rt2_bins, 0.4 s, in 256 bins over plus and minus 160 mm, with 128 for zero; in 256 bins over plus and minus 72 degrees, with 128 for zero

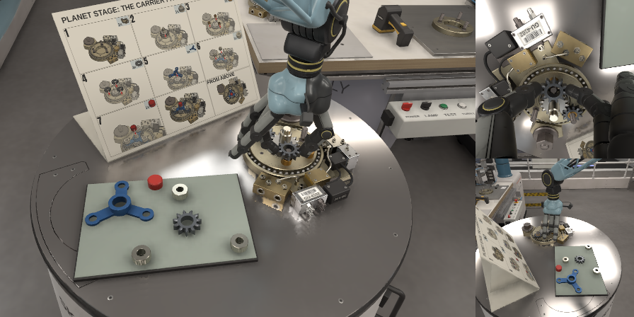R 694 493 72, 1 1 -100, -99 13 -1, 39, tips 0 -34 175, 30 108 171, 0 28 177, -30 94 177. Base. Camera 508 -99 584, 10 73 -67, 99 -8 7

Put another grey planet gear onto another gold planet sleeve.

0 128 128 122 128 128 128 216 128 128 128 128 128 128 128 128 128 128 128 128 128 128 128
